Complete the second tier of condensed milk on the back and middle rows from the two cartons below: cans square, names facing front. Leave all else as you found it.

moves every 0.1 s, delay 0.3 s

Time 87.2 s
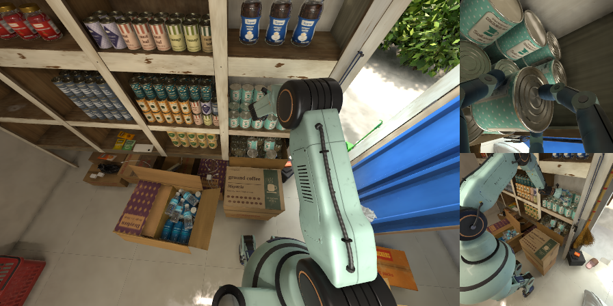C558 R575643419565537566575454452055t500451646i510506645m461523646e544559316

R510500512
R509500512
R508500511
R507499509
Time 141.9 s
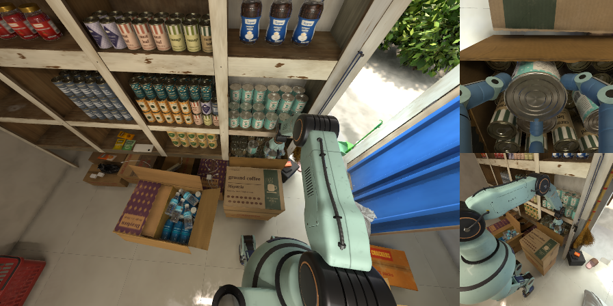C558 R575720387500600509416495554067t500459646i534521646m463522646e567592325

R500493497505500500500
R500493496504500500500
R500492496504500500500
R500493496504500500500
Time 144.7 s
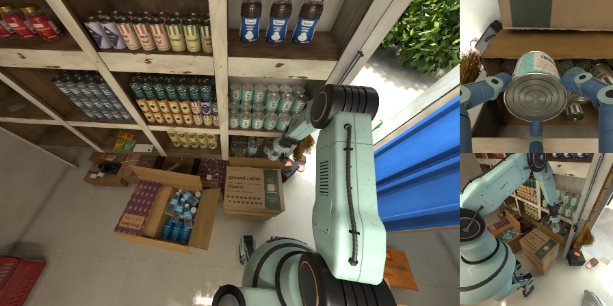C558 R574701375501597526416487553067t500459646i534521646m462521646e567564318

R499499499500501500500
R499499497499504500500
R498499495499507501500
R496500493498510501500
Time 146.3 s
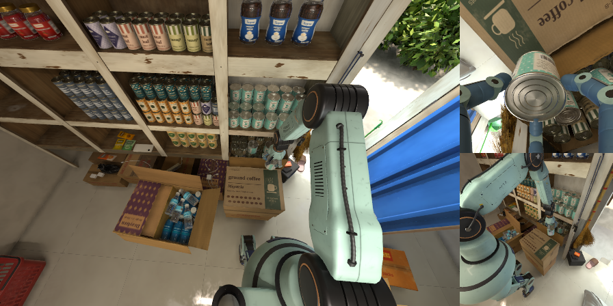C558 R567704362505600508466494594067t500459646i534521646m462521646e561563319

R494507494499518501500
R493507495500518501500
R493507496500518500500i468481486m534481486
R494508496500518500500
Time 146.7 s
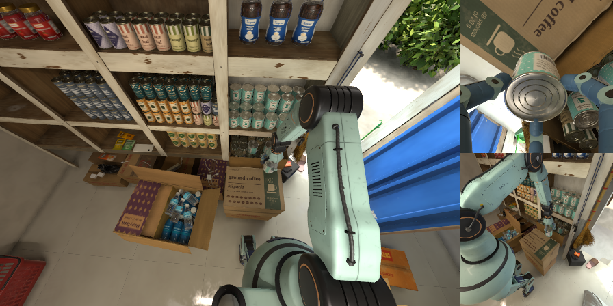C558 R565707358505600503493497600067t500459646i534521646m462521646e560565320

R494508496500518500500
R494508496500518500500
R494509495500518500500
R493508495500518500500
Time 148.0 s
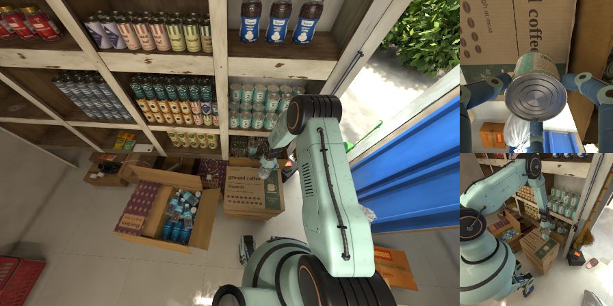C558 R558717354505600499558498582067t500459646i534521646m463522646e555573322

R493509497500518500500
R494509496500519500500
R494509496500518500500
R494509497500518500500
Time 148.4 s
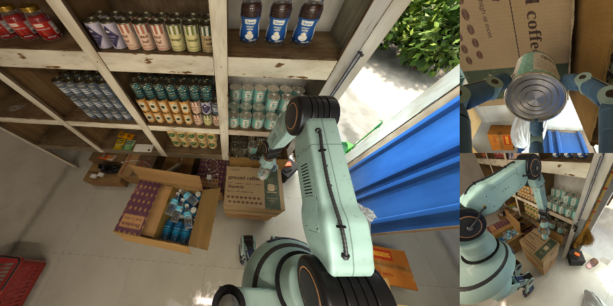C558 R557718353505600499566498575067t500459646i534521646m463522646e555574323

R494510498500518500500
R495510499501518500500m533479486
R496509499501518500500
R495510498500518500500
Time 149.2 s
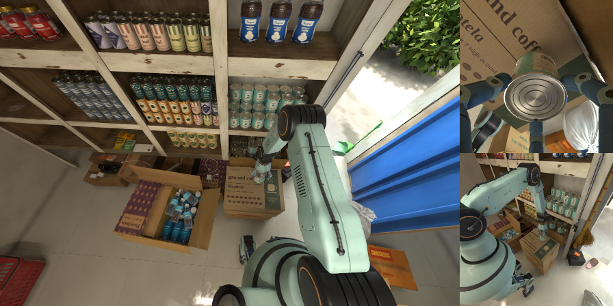C558 R552728351504600497596497529067t500459646i534521646m462521646e552583325

R496509499500514500500
R497507500500510500500
R498506500500506500500
R499505500500504500500
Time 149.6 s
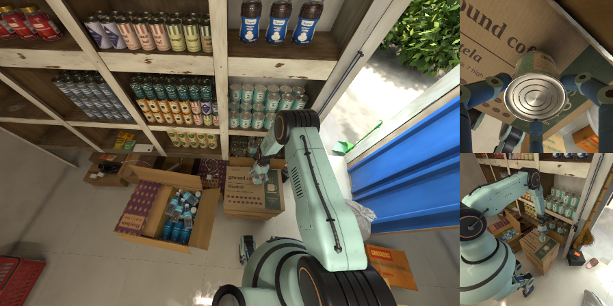C558 R550733351503600495600497503067t500459646i534521646m462521646e551588325

R500504500
R500504500
R500503500
R500502500
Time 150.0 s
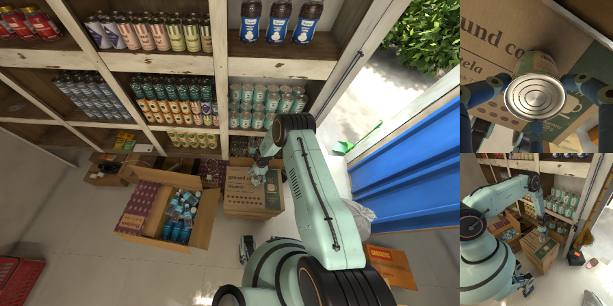C558 R549737351502600495600497492067t500459646i534521646m462521646e550592326

R500503500
hold
hold
R500503500t500513497i483490495m518489495
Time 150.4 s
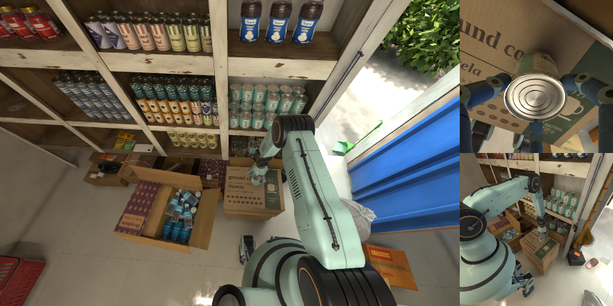C558 R549738351502600495600497491067t500459646i534521646m462521646e550593326

Rt500500499i499500500m500500501
Rt500498500i502501500m498501500
Rt500496500i503502500m497502500
Rt500490501i511505500m492505500
Rt500484501i517508500m488508500
Rt500489500i512506500m492505500
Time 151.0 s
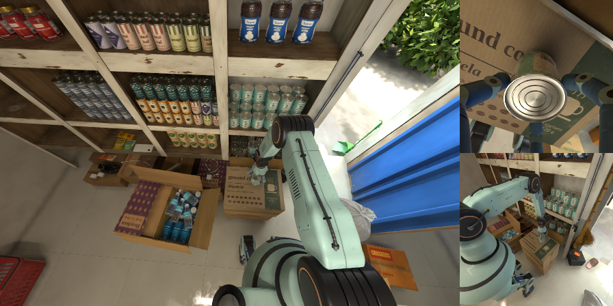C558 R549738351502600495600497491071t500457646i535522646m460522647e550594326

Rt500495500i506503500
hold
hold
hold
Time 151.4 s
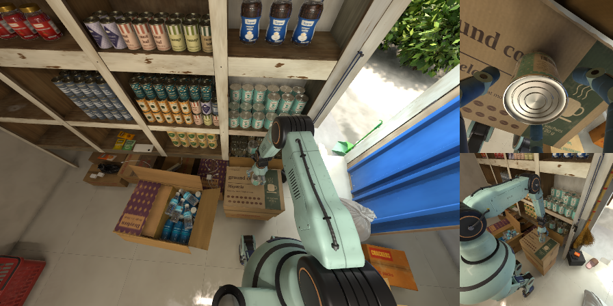C558 R549739351502600495600497491099t500443647i549529647m450529647e550594326

hold
R500500500501499501500
R501500499502498501500
R501499499503495501500
R500499499504493502500
R500499500505491502500
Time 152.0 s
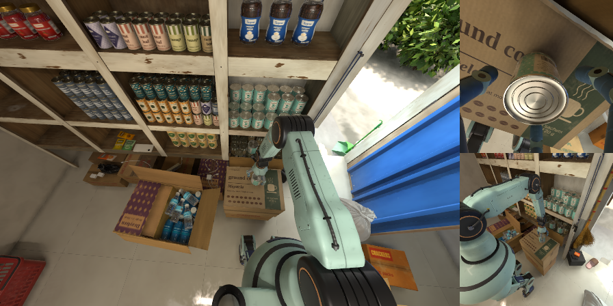C558 R549739351502600496600498492100t500442647i550529647m450529647e550594326

R500499499507489501500
R499499499508487500500
R499500499508487500500
R499500499508487499500
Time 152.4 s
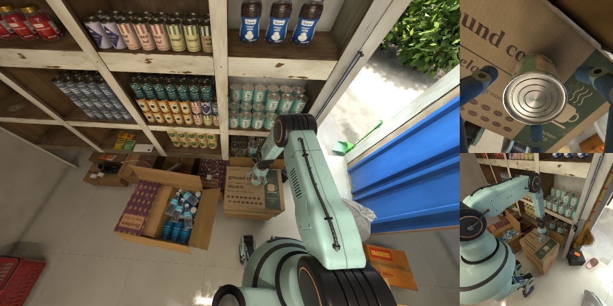C558 R549738351500600503600500504100t500442647i550529647m450529647e551592326

R500499499508488498500
R500498499508488497500
R500499499508488496500
R500499499508488496500
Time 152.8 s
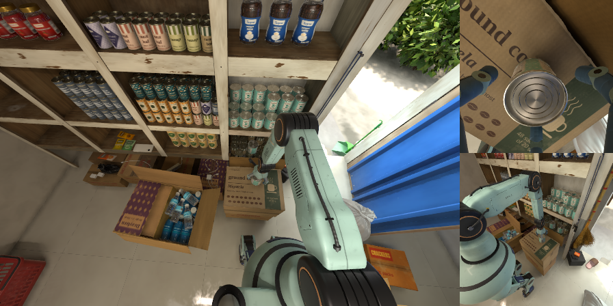C558 R549738351498599514597498523100t500442647i550529647m450529647e552591326

R500499499508489496500
R500499499509490497500
R500500499509491498500
R500500499510493499500
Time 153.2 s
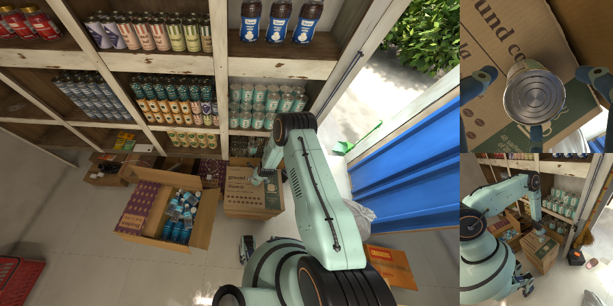C558 R549737351500597526591489539100t500442647i550529647m450529647e551590326

R500500500512495499500
R500501500513497500500
R500501500514499501500
R500501500515500501500
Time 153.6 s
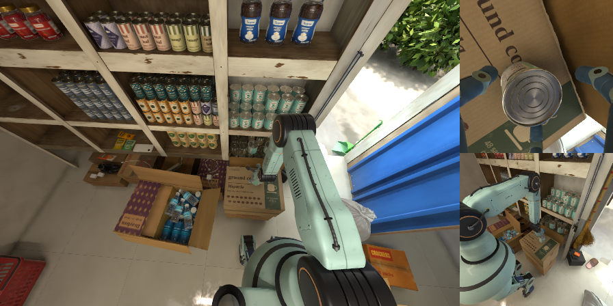C558 R549737351499592540586480548100t500442647i550529647m450529647e551592326

R500501499515500500500
R500502499515500500500
R500502500515500501500
R500503499515500501500
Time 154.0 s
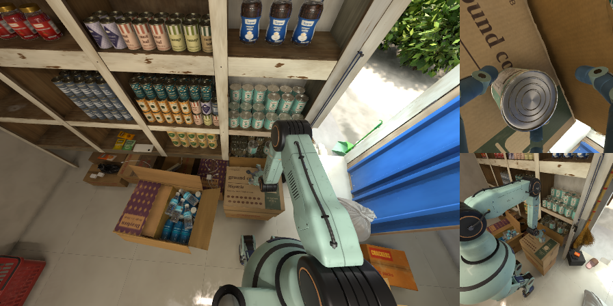C558 R549737352498581558585471544100t500442647i550529647m450529647e551599326

R500503499515500501500
R500503499515500500500
R500503499514500500500
R500503499512500501500
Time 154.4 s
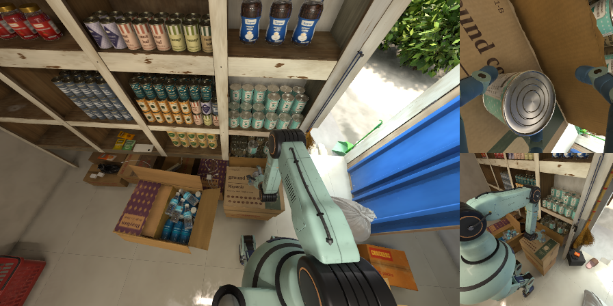C558 R549738352497567574585463537100t500442647i550529647m450529647e551609326

R500502499510500501500
R500501499507500500500
R500501499505500500500
hold
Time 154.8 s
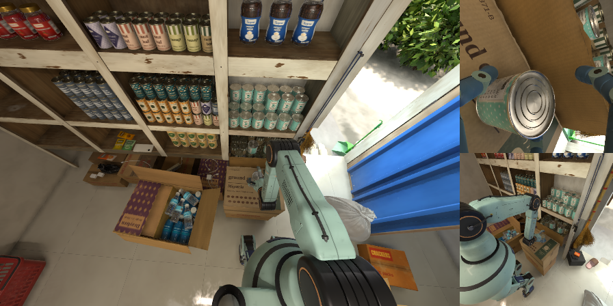C558 R549738352497552585586458529100t500442647i550529647m450529647e551621323

hold
hold
Rt500507500i496497500m505498500
hold
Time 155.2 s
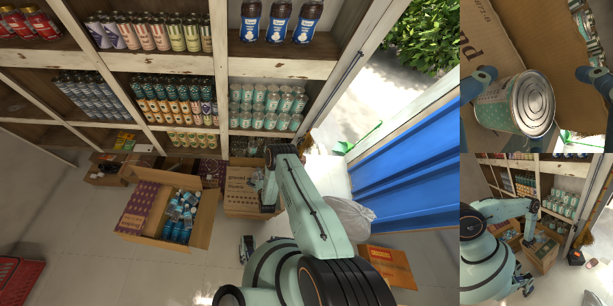C558 R549738352496547588586456527100t500442647i550529647m450529647e551626322

Ri496497500m505497500
Rt500501500i496497500m504497500
Ri496498500m504497500
Rt500504500i495498500m504497500
Ri495498500m500499500
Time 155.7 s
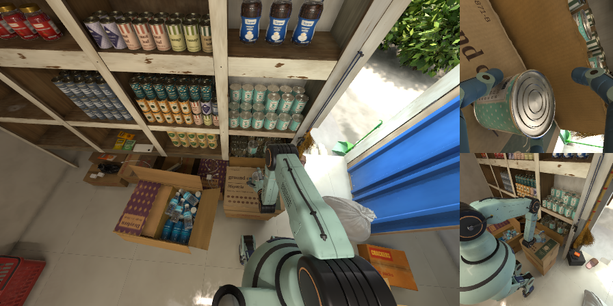C558 R549738352496547588586456527089t500449647i546527647m455527646e551626322

Rt500505500i496498500m499500500
Rt500499500i496497500
Ri496497500
Ri496497500
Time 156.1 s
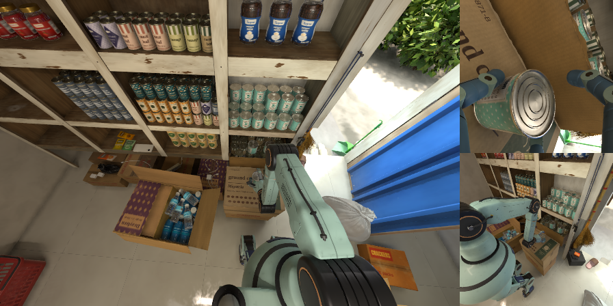C558 R549738351496547588586456527083t500450647i541524647m456525647e551626322

Ri496498500
Ri496498500
Ri496498500
Ri496498500
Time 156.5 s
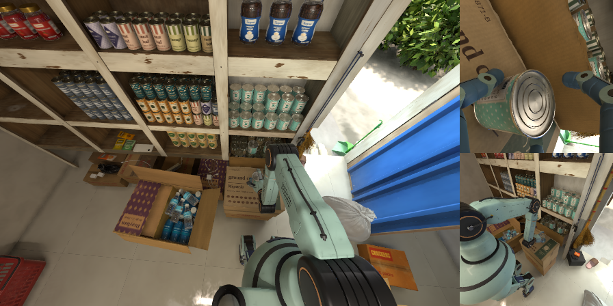C558 R549738352496547588586456527080t500449647i537521647m455526647e551626322

Ri496498500
Ri496497500
Ri496497500
Ri496498500
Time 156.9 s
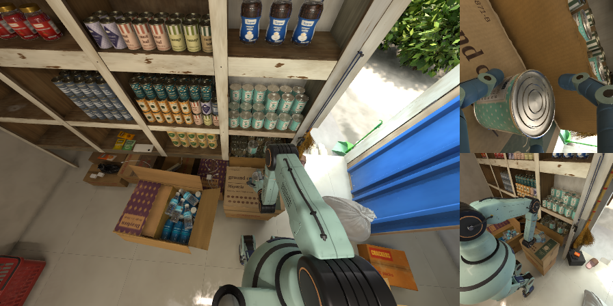C558 R549738352496547588586456527077t500449647i532519647m455526647e551626322

Ri495498500
Ri495498500
Ri496497500
Ri496497500
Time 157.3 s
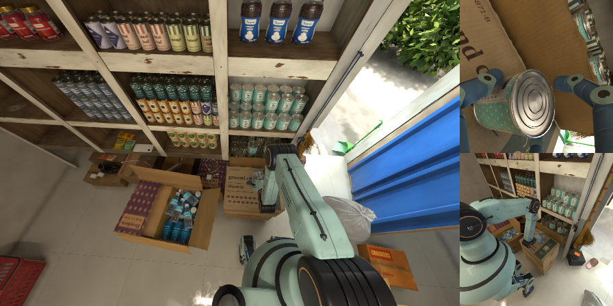C558 R549738352496547588586456527073t500449647i527516647m455526647e551626322

Ri496497500
Ri495498500
Ri495498500
Ri495498500
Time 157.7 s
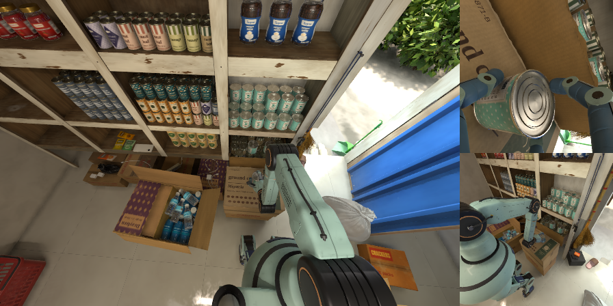C558 R549738352496547588586456527069t500449647i522513647m455526647e551626322

Ri496497500
Ri496497500
Ri495497500
Ri495497500
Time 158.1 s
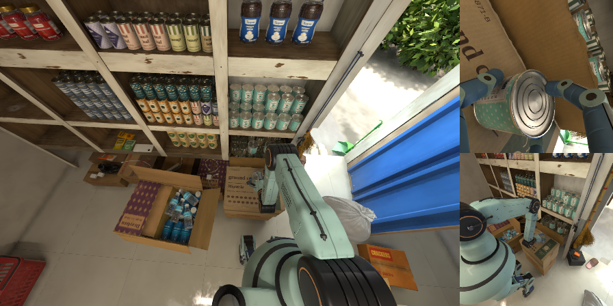C558 R549738352496547588586456527065t500449647i517510647m455526647e551626322

Rt500505500i494497497m506497500
Rt500516498i483490489m520489497
Rt500526494i473485479m532482491
Rt500528493i471483476m534480488
hold
Ri472483477m533479489
hold
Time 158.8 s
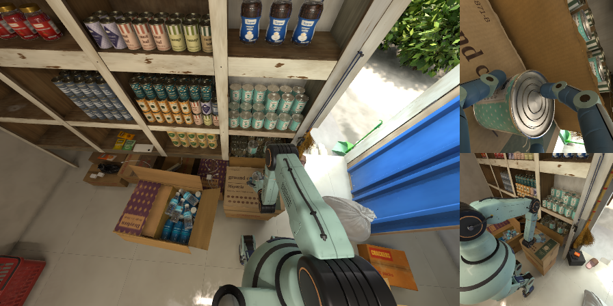C558 R549738352496547588586456527057t500453646i512507646m459525646e551626322

hold
R500500500
R500499500
R500497500i473484479
R500496500
R500494501
R500492501
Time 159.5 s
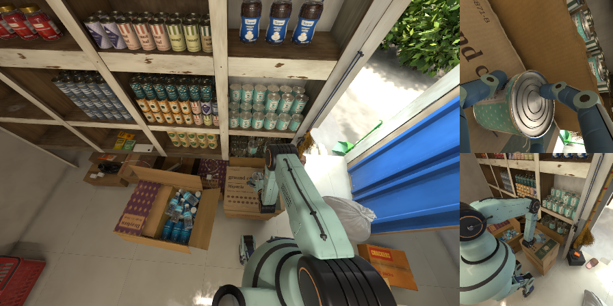C558 R549738352496546589586456526056t500453646i511507646m459525646e551626322

R500491500i478487483m533478488
R499491500
R499491500
R500491500
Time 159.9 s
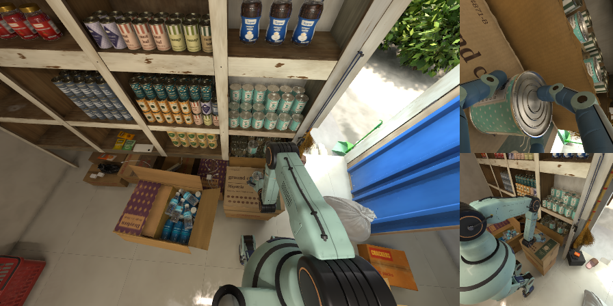C558 R549736352496547588586456527054t500453646i508505644m459525646e551624323

R501493499
R501495500i479488484m532477488
R500496500
hold
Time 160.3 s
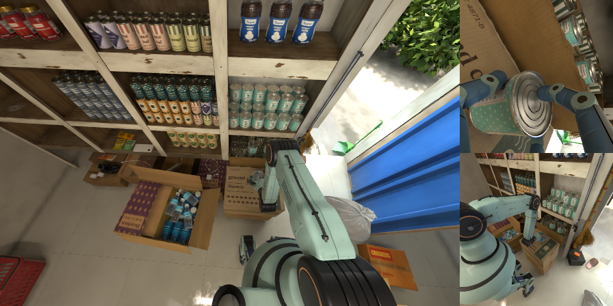C558 R549732352496547588586456527054t500453646i508505644m459525646e551621323

hold
hold
R500496499
R500492499i480488485m532476488
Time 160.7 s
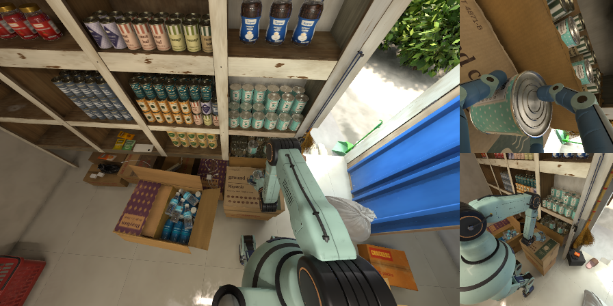C558 R549731352496547588586456527054t500453646i508505644m458525646e551619324

R500487500
R500482500
R499475501500501500500
R499470501500502500500t500527493i481489486m532476488
R498465503501504500500
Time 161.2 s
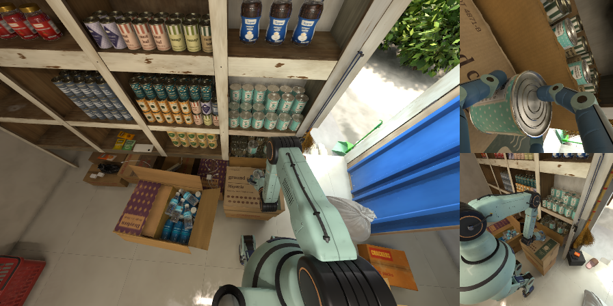C558 R549728351496547588586456527054t500453646i508505644m458524646e551617324

R498464505502505500500
R496462508502507499500
R495462510502508499500
R493461512503510500500i482489487m531475487
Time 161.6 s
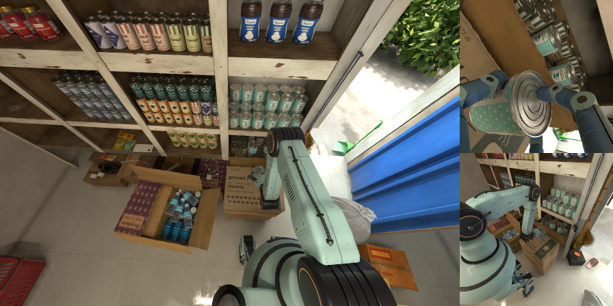C558 R548716352499547588586456524054t500453646i507505644m458524646e548605326

R493462512503511500500
R492462513503511500500
R493463514502511499500i483490488
R493462515503512499500
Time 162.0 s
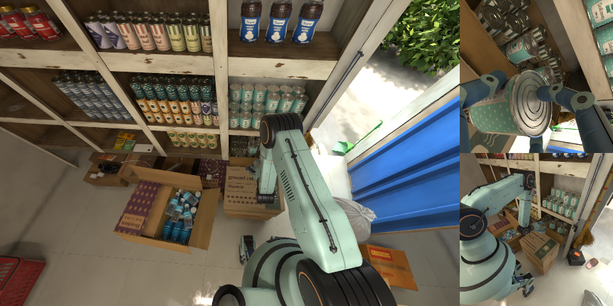C558 R547700356510544589588455513054t500453646i507505644m458524646e539589324

R493461515503512500500
R493463515502511500500t500528493i484490489
R493464517502511500500
R493465519502510500500
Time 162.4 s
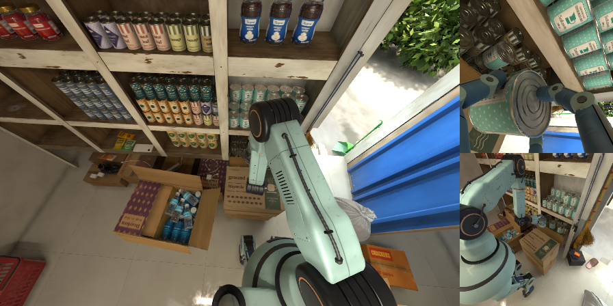C558 R544683362525540588589454496054t500452646i507505644m458524646e529572318

R493466521502510499500
R494467523501509499500i485490490
R494468525500509500500
R494468526500509501500
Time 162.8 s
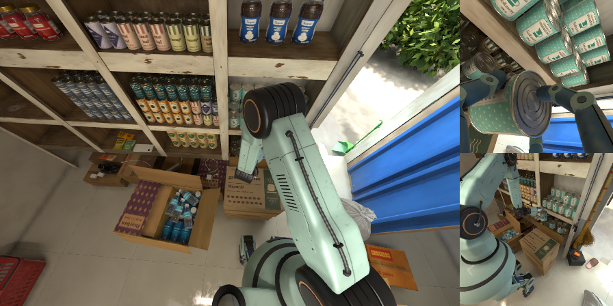C558 R542668369539538584587454481054t500452646i507505644m458524646e525558311

R494470525501508500500
R494471526501507500500t500528492i486491490m532475487
R495475525500507500500
R497479526500506500500
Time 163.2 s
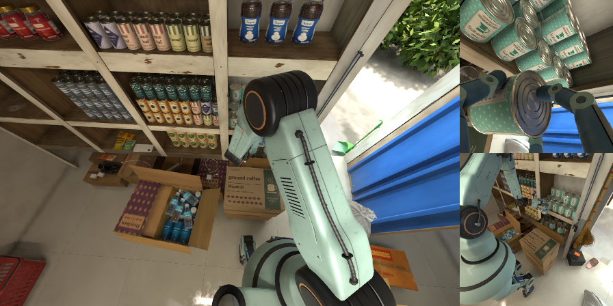C558 R540655380550538578583454469054t500452646i507504645m458524646e525549306

R498484526501504500500i487491491
R500489526501503500500
R501493526
R502498526500501500500
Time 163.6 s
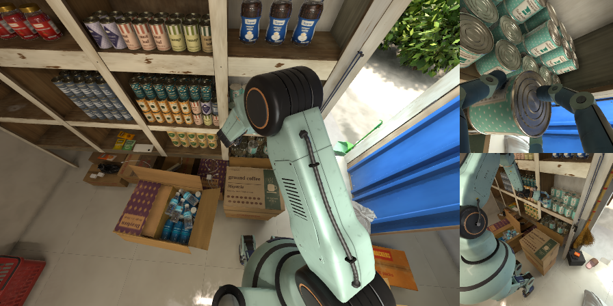C558 R538644391558537572579454460054t500452646i507504645m458524646e525548305

R503501525t500528493i488492492
R504503525
R504502526
R504502524
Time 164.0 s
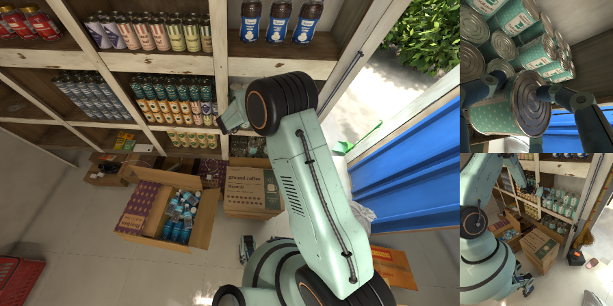C558 R538641402561537570578454457054t500452646i507504645m458524646e526552308

R505502523
R505502522
R504501520
R505501518
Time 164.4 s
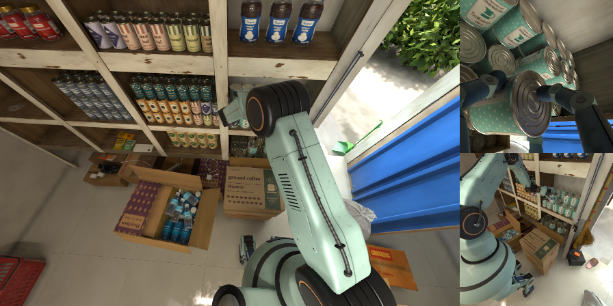C558 R540642413561537570577454456054t500452646i507504645m458524646e527559312

R506501517
R506501517
R505500517i489492493m532474486
R505500515
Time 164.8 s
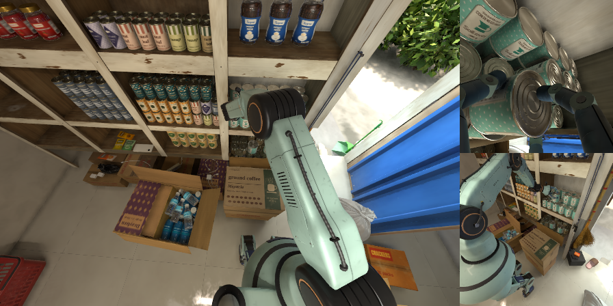C558 R542643422561537570577454457054t500452646i507504645m458524646e528565315

R505500513
R504500510t499527493m531475487
R502499508
R501500505
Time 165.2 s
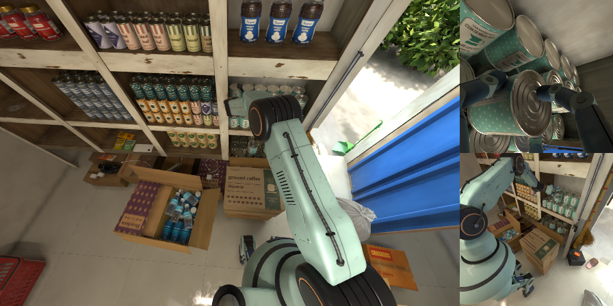C558 R545644430561537570578454457054t500452646i508504645m458523646e530572318

R501500503t499528493m532474486
hold
hold
Rm530474487
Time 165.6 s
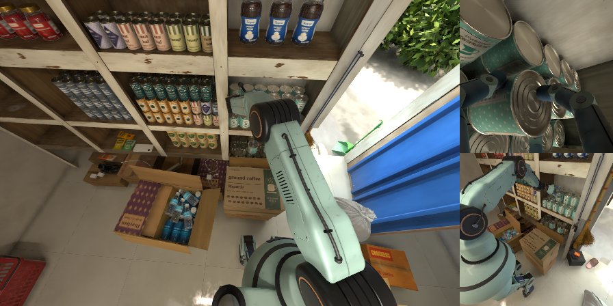C558 R546645434561537570578454457054t500452646i508504645m458523646e531575319

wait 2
R500499501
R501499502
R502500503
R503500505
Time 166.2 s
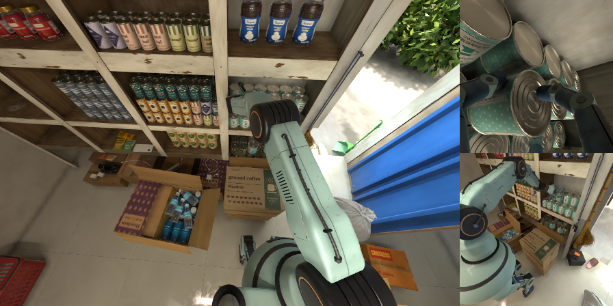C558 R546645434561537570578454457054t500452646i508504645m458523646e531575320

R503501505t499527493i490493493m531474486
R503502504
R502502503
R501502502
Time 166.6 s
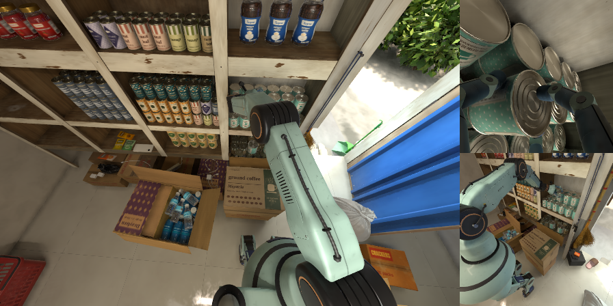C558 R547645436561537570578454457054t500452646i508504645m458523646e531577320

R500503500
R499503499
hold
hold
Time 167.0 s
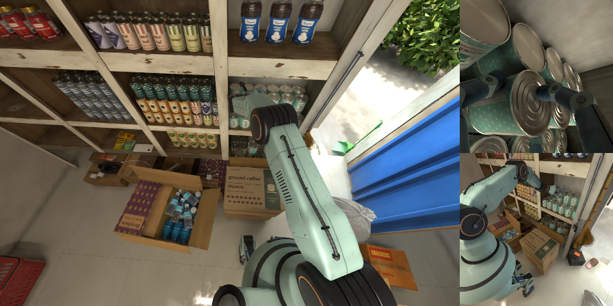C558 R548646437561537570578454457054t500452646i508504645m458523646e532580321

hold
R500501500t499514498i494497497m516487496
Rt500501500i499500500m500500501
Rt500498500i502501500m498501500
Rt500496500i503502500m496501500
Rt500491500i515509500m491504500
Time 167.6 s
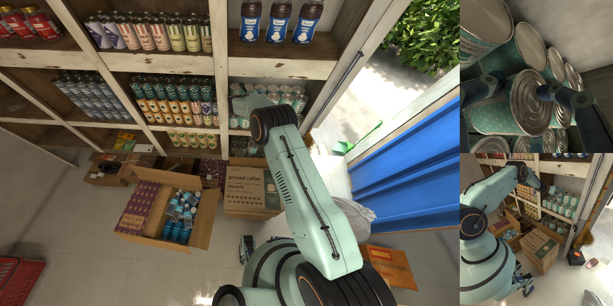C558 R548647437561537570578454457054t500452646i509504645m459524646e532581321

Rt500485500i532519500m486507500
Rt500491500i534520501m492504500
Rt500501500i524514501m501500500
Rt500508500i511507500m506497500
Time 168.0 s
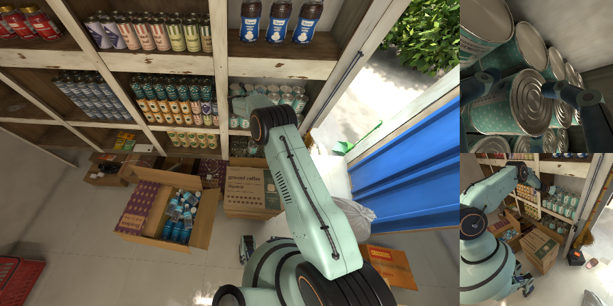C558 R548647437561537570578454457072t500443646i518509645m452528647e532581321

Rt500508500m506497500
hold
hold
hold
